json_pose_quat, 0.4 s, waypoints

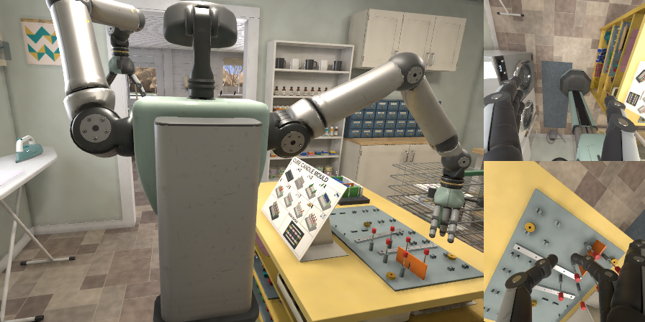R 8 -800 985, -7 2 -100, -62 78 6, 20, tips 0 -19 145, 23 100 131, 0 18 146, -23 102 129. L 508 227 1363, 0 0 -100, 0 -100 0, 126, tips 0 76 145, 23 -74 147, 0 -74 147, -23 -74 147. Base. Camera -671 44 1432, 94 -22 -26, -22 -97 3
{"right": {"position": [0.008, -0.800, 0.985], "rotation": [0.029, 0.332, -0.943, -0.022], "gripper": 0.020, "thumb": [0.000, -0.019, 0.145], "index": [0.023, 0.100, 0.131], "middle": [0.000, 0.018, 0.146], "ring": [-0.023, 0.102, 0.129]}, "left": {"position": [0.508, 0.227, 1.363], "rotation": [0.000, -1.000, 0.000, 0.000], "gripper": 0.126, "thumb": [0.000, 0.076, 0.145], "index": [0.023, -0.074, 0.147], "middle": [0.000, -0.074, 0.147], "ring": [-0.023, -0.074, 0.147]}, "base": [0.000, 0.000, 0.000]}

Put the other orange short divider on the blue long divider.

{"right": {"position": [0.011, -0.779, 0.982], "rotation": [0.030, -0.021, -0.999, -0.007], "thumb": [0.000, -0.020, 0.144], "index": [0.023, 0.104, 0.128], "ring": [-0.023, 0.102, 0.130]}, "left": {"rotation": [0.001, -1.000, 0.000, 0.001]}}
